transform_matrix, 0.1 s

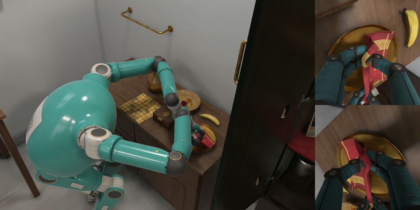R 587 -69 61, 41 11 -91, -88 -23 -42, 0, tips 0 -10 145, 12 4 146, -12 4 147. L 556 50 63, 41 10 -91, 88 22 42, 0, tips 0 5 146, 12 -9 146, -12 -8 146. Base. Camera 270 -1040 1213, 8 74 -67, 99 -12 -1
right matrix: 0.257 -0.877 0.406 0.587 -0.966 -0.234 0.106 -0.069 0.002 -0.420 -0.907 0.061; gripper: 0.000; thumb: 0.000 -0.010 0.145; index: 0.012 0.004 0.146; middle: -0.012 0.004 0.147
left matrix: -0.241 0.879 0.412 0.556 0.971 0.221 0.095 0.050 -0.007 0.423 -0.906 0.063; gripper: 0.000; thumb: 0.000 0.005 0.146; index: 0.012 -0.009 0.146; middle: -0.012 -0.008 0.146
base: 0.000 0.000 0.000

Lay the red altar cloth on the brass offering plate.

right matrix: 0.255 -0.878 0.406 0.582 -0.967 -0.233 0.105 -0.071 0.002 -0.419 -0.908 0.053; thumb: 0.000 0.006 0.137; index: 0.012 -0.008 0.140; middle: -0.012 -0.009 0.140
left matrix: -0.241 0.879 0.412 0.550 0.970 0.221 0.096 0.049 -0.007 0.423 -0.906 0.055; thumb: 0.000 -0.012 0.137; index: 0.012 0.004 0.141; middle: -0.012 0.004 0.141
